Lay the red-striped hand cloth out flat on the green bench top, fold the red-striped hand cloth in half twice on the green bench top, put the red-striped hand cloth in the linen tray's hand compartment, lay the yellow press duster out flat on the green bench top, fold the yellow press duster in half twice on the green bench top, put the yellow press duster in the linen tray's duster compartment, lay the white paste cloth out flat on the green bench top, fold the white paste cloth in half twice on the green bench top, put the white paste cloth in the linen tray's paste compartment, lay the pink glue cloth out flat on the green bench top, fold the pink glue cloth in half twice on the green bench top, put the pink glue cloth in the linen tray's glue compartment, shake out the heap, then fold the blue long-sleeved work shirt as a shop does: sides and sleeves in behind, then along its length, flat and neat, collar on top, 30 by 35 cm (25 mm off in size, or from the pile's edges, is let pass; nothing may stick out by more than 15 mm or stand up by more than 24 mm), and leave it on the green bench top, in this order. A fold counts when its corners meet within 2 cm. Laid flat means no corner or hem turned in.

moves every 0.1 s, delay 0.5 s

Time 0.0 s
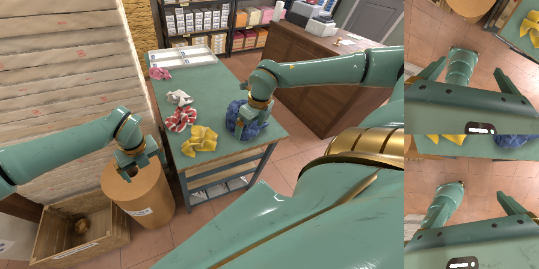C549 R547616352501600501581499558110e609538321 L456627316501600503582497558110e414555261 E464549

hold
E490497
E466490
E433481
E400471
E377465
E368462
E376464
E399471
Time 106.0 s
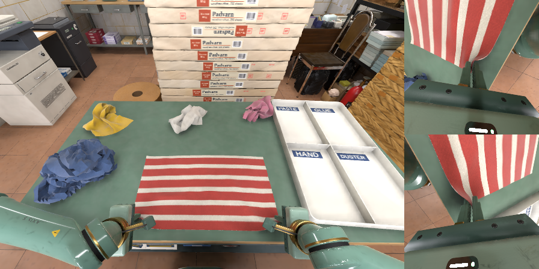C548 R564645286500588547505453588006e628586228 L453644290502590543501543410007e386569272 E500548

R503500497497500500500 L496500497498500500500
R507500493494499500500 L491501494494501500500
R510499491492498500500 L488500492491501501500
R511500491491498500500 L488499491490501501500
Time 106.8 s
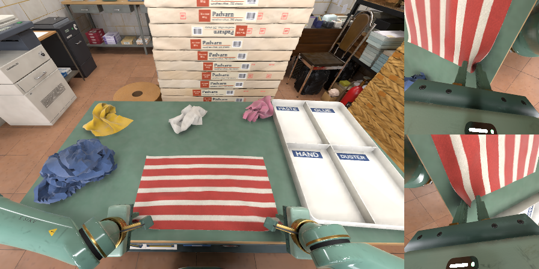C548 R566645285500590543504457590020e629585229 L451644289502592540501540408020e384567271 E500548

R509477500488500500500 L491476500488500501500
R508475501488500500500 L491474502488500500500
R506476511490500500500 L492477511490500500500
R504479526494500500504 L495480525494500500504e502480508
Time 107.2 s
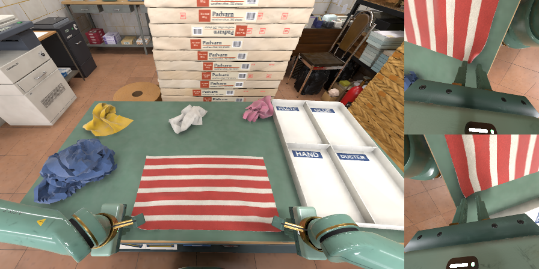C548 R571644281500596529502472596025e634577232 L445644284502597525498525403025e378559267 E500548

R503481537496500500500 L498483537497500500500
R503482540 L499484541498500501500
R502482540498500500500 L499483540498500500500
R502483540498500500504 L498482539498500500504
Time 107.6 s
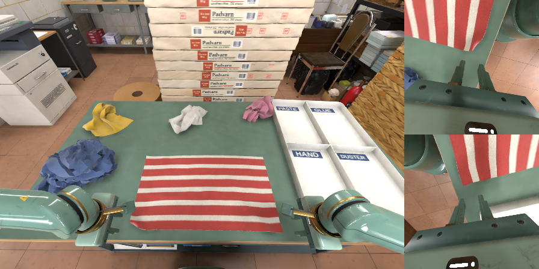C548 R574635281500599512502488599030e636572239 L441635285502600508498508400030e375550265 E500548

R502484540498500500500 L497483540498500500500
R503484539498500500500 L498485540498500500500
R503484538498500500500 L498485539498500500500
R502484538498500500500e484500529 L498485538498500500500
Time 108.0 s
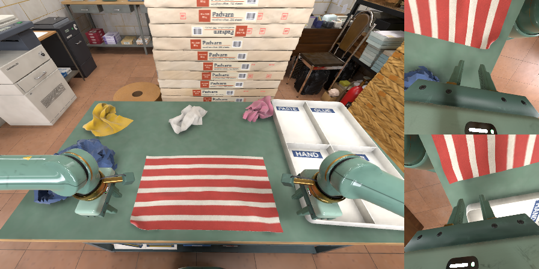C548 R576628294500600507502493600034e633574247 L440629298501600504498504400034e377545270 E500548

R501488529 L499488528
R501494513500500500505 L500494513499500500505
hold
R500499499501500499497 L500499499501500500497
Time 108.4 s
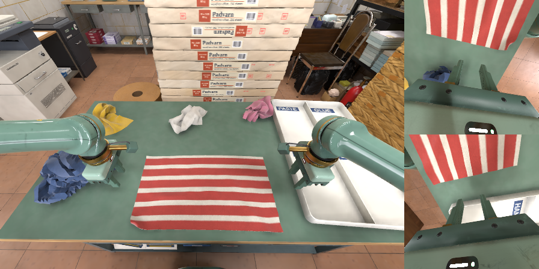C548 R577620313499600503502497600038e627575263 L439621317502600499498500400038e382540278 E500548

hold
hold
hold
L500500499
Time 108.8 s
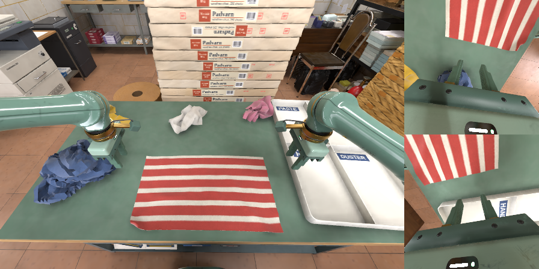C548 R578616323499600501501499600043e623575268 L439617327502600497498497400043e385539281 E500548

hold
L500500499500500500492
L506505493500496501500
L515512483500490501492
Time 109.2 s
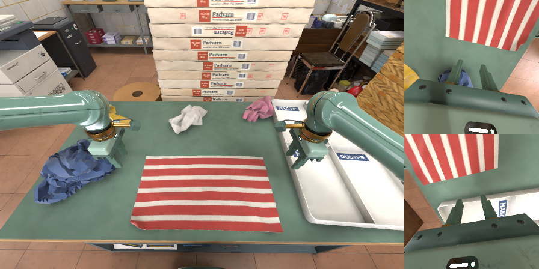C548 R577616323500600501501499600040e623575269 L439617327502600498498498400040e385539281 E500548

L522517476500487500500
L524519474500486499492
L523519474500486500500
L522518475500486500493
L523518475500486500500e513508512
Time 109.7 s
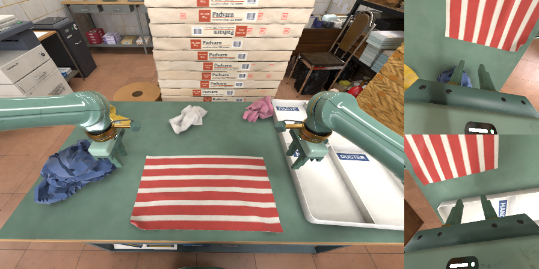C548 R577616323500600501501498600040e623575269 L439618326501600498500498400032e386539281 E500548

L523520475500486500492
L523520475500486499500
L523519476500486499500
L516517480500490500500
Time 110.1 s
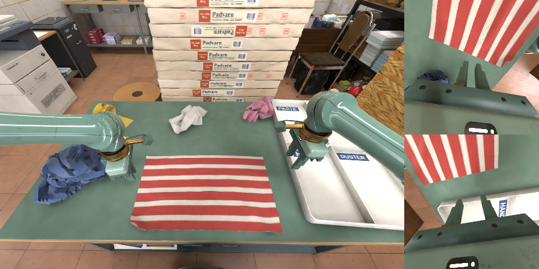C548 R577616323500600501501499600040e623575269 L450627314501600498522498403008e390543286 E500548

L505515487500495500500
L496514493
L493514495
L493513494
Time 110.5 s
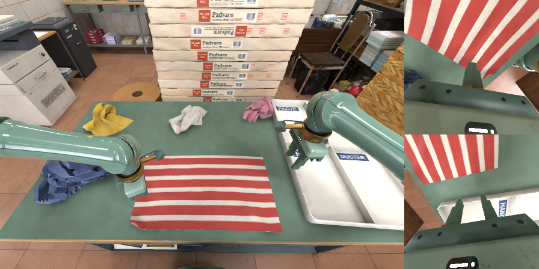C548 R577616323500600501501499600040e623575269 L458634305502600499540498408000e395547290 E500548

L494513494
L493509493
L492504492
L492500490
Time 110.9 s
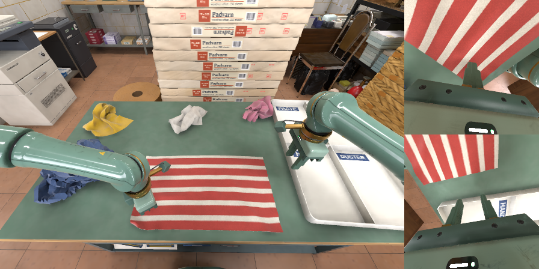C548 R577616323500600502501498600040e623575269 L461641299502600499549498413000e398553291 E500548

L493500490
L492500490
L491500490
L491500490
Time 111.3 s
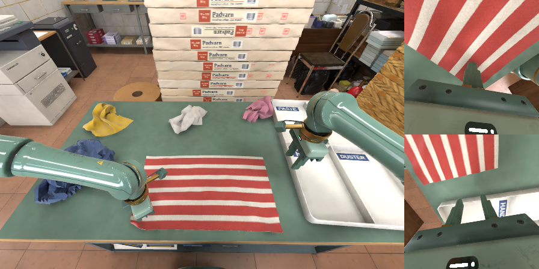C548 R577616323500600501501499600040e623575269 L458647296502600499548498412000e395556288 E500548

L491500490
L491500490
L491500490
L491500490
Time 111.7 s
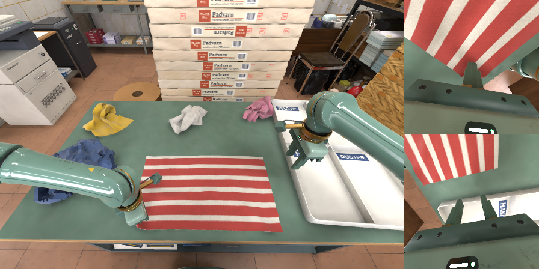C548 R577616323500600501501499600040e623575269 L455647292502600499548498413000e391557285 E500548

L491500490
L491500491
L492499491
L492499491e491502487
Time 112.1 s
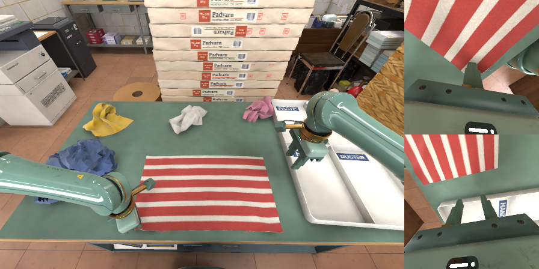C548 R577616323500600501501499600040e623575269 L451647288502600499548498413000e388557281 E500548

L492500491
L491496492
L492490494
L493485496
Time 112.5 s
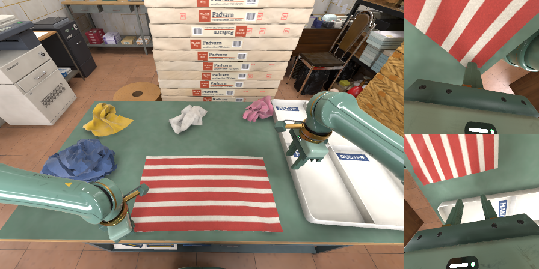C548 R577616323500600501501499600040e623575269 L447647284502600499548498412000e385556278 E500548

L494484496500500500514
L495483504500504500508
L495483516499509500500
L495482524499513500500
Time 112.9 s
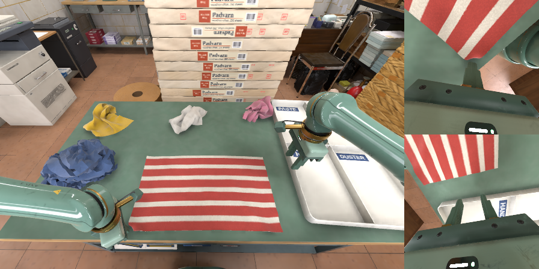C548 R577617323500600502501498600040e623575269 L444647281502600499548498413000e381557273 E500548

L495482526500514500512
L495482526500514500500
L495482525500514500506
L495482525500514500500
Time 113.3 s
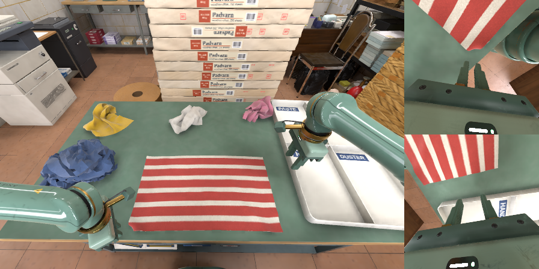C548 R577616323500600502501498600040e623575269 L441640280502600499546498411012e378553269 E500548

L495482525501514501506
L496481525501514501500
L497480526500514500500
L497485520500510500500
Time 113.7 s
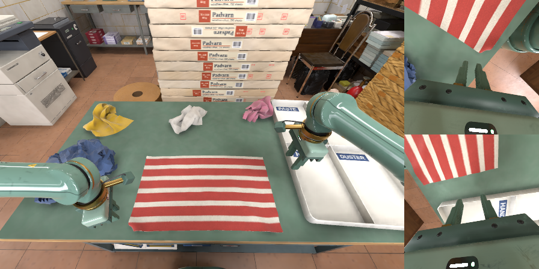C548 R577616323500600502501498600040e623575269 L439632292502600498525497403024e377545270 E500548

L499493509
L500499501500501500500
L500500499
hold
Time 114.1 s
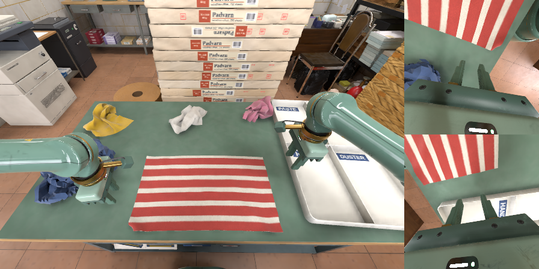C548 R577617323500600502501498600040e623575269 L438625302501600498507498400030e377542270 E500548

L500500500500500500497
L503503497500504500507
L508509493500510500497
L512513491500514500500
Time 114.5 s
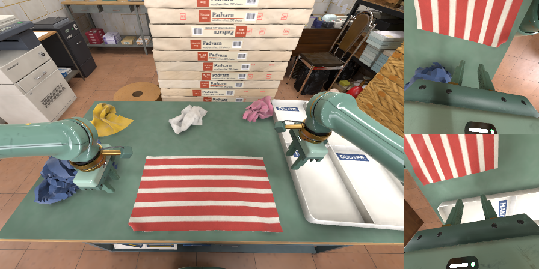C548 R577616323500600502501498600040e623575269 L437621307501600497498497400030e378540272 E500548

L514513491500515500497
L514513490500515500500
L513513489500515500497
L513513489501515500500
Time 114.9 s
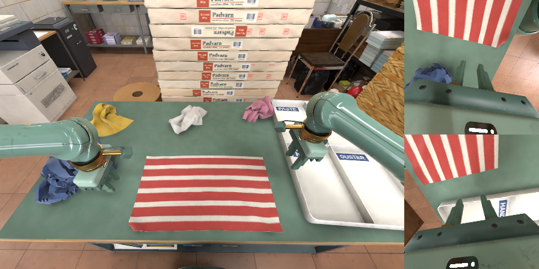C548 R577616323500600502501498600040e623575269 L438622306501600497494497400027e379541273 E500548

L513513489501515500497
L513513490500515500500
L513514490500515500500
L513514491500515499500
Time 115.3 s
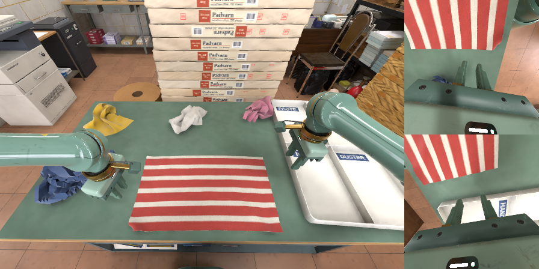C548 R577617323500600501501499600040e623575269 L444627303501600497475497403021e381544276 E500548

L513513491500515499495
L513513491500515500500
L513514490500515500500
L509510493500511500500
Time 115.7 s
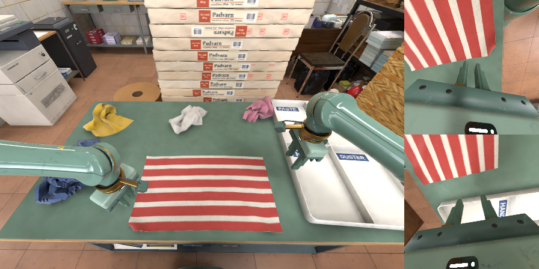C548 R577616323500600502501498600040e623575269 L450634298499600497451497413015e386549281 E500548

L504504497
L501500499
hold
hold
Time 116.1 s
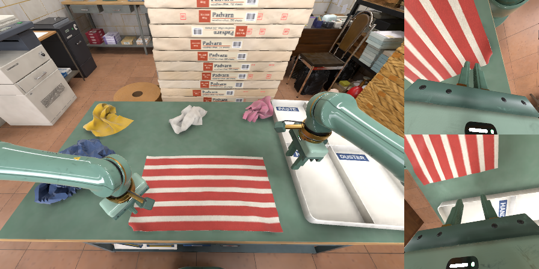C548 R577616323500600502501498600040e623575269 L456640294499600497433497426010e391554285 E500548

L498501498
L496504495
L495505492
L494505492
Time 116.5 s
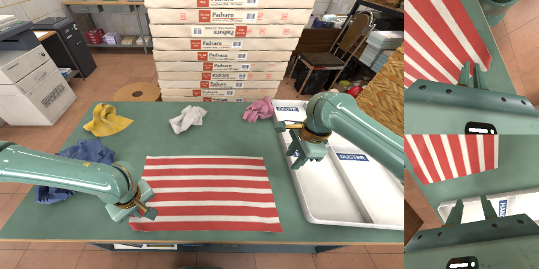C548 R577616323500600502501498600040e623575269 L458642292499600497428497431010e392555286 E500548

L494505492
L494506492
L495506494
L497507497
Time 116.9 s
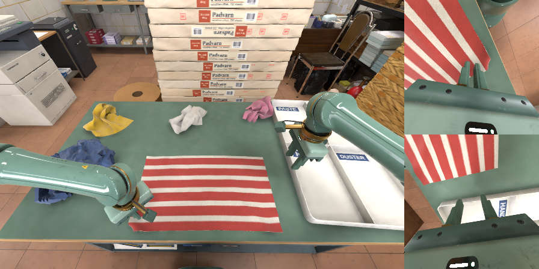C548 R577617323500600501501499600040e623575269 L457643291499600497428497431010e391556285 E500548

L499507499
L501508499
L501506499
hold
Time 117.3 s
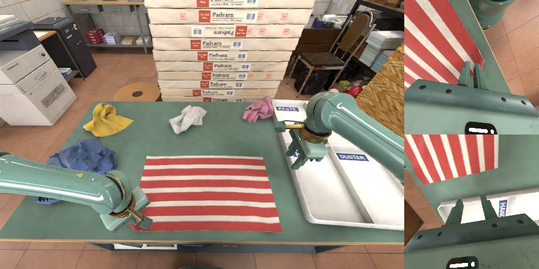C548 R577617323500600501501499600040e623575269 L454646288499600497428497431010e389557282 E500548

L500503500
hold
hold
L499503499500500500504
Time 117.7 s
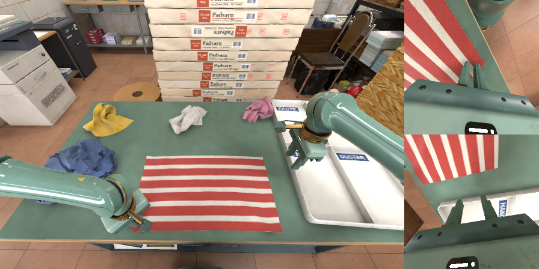C548 R577617323500600502501498600040e623575269 L454648287499600497428497431011e389559282 E500548

L498503498500500499509
hold
L497503497501500500505
L497503497
L497503497500500500505
L496503497
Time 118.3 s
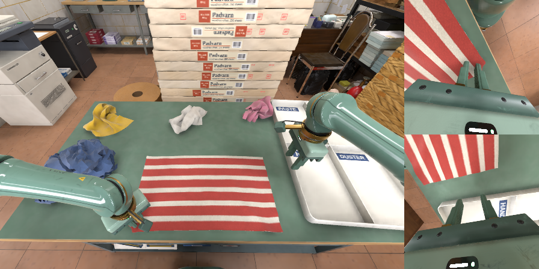C548 R577617323500600501501499600040e623575269 L454648287499600497428497431019e389559282 E500548

L496503497500500500505
L497503497
L497503497500500500505
L497503497
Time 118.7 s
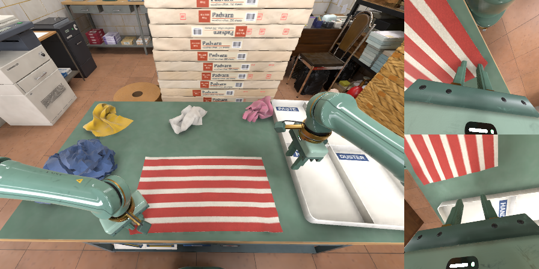C548 R577617323500600502501498600040e623575269 L453648286499600498428498431028e388559281 E500548

L497503497500500499506
L496503497
L496503497500500500505
L497503497
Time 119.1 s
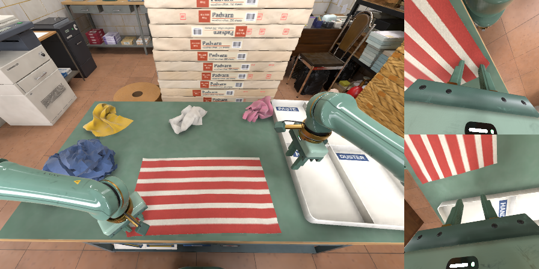C548 R577617323500600502501498600040e623575269 L452648286499600497428497431038e387559280 E500548

L498503498
L498503498
hold
hold
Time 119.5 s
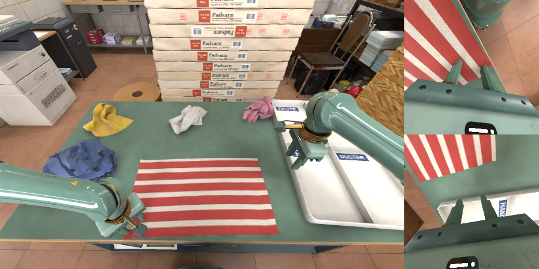C548 R577617323500600502501498600040e623575269 L451648285499600497428497431048e386559279 E500548

L499502499
L500497501
L502492502
L504488503
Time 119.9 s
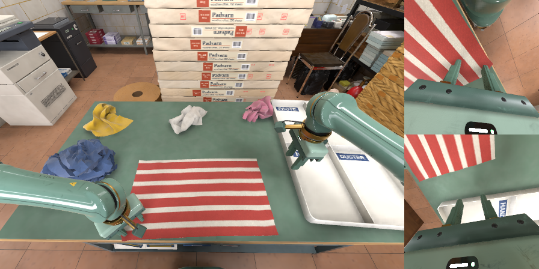C548 R577617323500600502501498600040e623575269 L451648284498600497428497431048e386559279 E500548

L504487503
L504486504
L503487504
L502492502
hold
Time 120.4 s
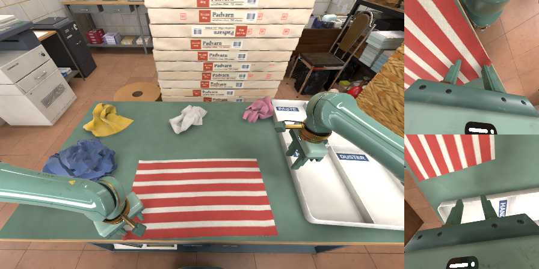C548 R577616323500600501501499600040e623575269 L452646285499600497428497431048e386557279 E500548

hold
hold
L499501501500492500492
L498501503500485500484
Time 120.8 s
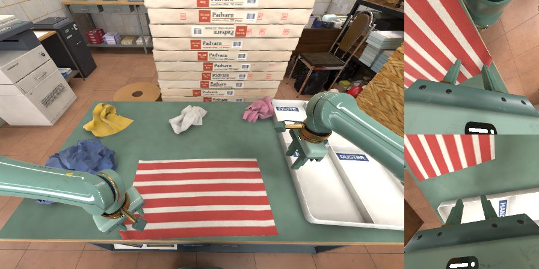C548 R577616323500600502501498600040e623575269 L453641286499600497428497431048e386555280 E500548

L497501504500483500500
L497502505501483500492
L496502505501482500500
L496502505500482500492e498499499
L496502504500482500500
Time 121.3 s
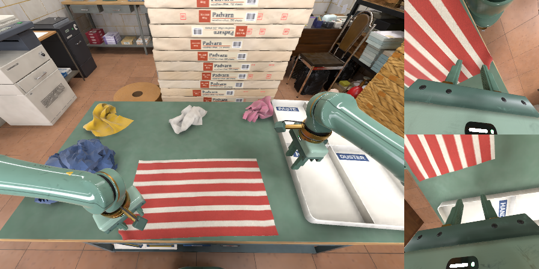C548 R577616323500600502501498600040e623575269 L453641287499600497433497426032e386555280 E500548

L497502504500483500493
L497502504500483500500
L497502504500482500491
L497502504500482500500
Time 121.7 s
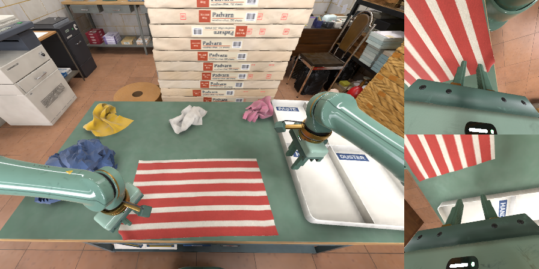C548 R577616323500600502501498600040e623575269 L451642289500600498455498411016e385555279 E500548

L497503504500484500500
L498507502500490500500
L500511500
L501513500
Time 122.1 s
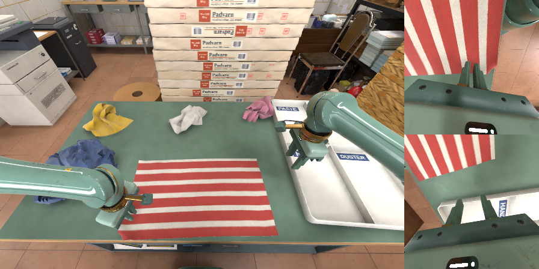C548 R577616323500600502501498600040e623575269 L449642291500600497476497403009e385555278 E500548

L500512499
L500507496
L499503493
L499503491
